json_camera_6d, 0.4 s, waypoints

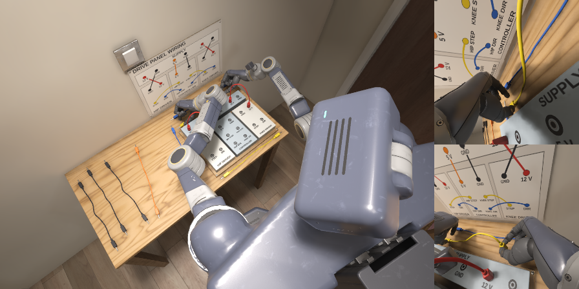R 29 -246 1144, -55 72 42, -62 -69 38, 1, tips 16 35 124, 16 57 126, 6 45 64, -10 43 57, -22 41 52. L -151 -107 1110, -38 73 57, 68 64 -36, 10, tips 15 -29 124, 15 -64 126, 6 -44 74, -10 -41 65, -21 -39 60. Base. Camera 957, -3 -45 -89
{"right": {"position": [0.029, -0.246, 1.144], "rotation": [-0.561, 0.048, -0.826, -0.616, -0.691, 0.378], "gripper": 0.001, "thumb": [0.016, 0.035, 0.124], "index": [0.016, 0.057, 0.126], "middle": [0.006, 0.045, 0.064], "ring": [-0.010, 0.043, 0.057], "little": [-0.022, 0.041, 0.052]}, "left": {"position": [-0.151, -0.107, 1.110], "rotation": [0.623, -0.252, 0.741, 0.682, 0.639, -0.355], "gripper": 0.010, "thumb": [0.015, -0.029, 0.124], "index": [0.015, -0.064, 0.126], "middle": [0.006, -0.044, 0.074], "ring": [-0.010, -0.041, 0.065], "little": [-0.021, -0.039, 0.060]}, "base": [0.000, 0.000, 0.000]}

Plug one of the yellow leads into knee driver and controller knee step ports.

{"right": {"position": [0.028, -0.246, 1.145], "rotation": [-0.561, 0.048, -0.826, -0.616, -0.691, 0.378], "gripper": 0.000, "thumb": [0.017, 0.043, 0.121], "index": [0.018, 0.049, 0.123], "middle": [0.006, 0.045, 0.064], "ring": [-0.010, 0.043, 0.057], "little": [-0.021, 0.040, 0.052]}, "left": {"position": [-0.150, -0.103, 1.118], "rotation": [0.630, -0.248, 0.736, 0.672, 0.650, -0.356], "gripper": 0.003, "thumb": [0.015, -0.031, 0.125], "index": [0.016, -0.054, 0.126], "middle": [0.006, -0.044, 0.074], "ring": [-0.010, -0.041, 0.066], "little": [-0.021, -0.039, 0.060]}, "base": [0.000, 0.000, 0.000]}
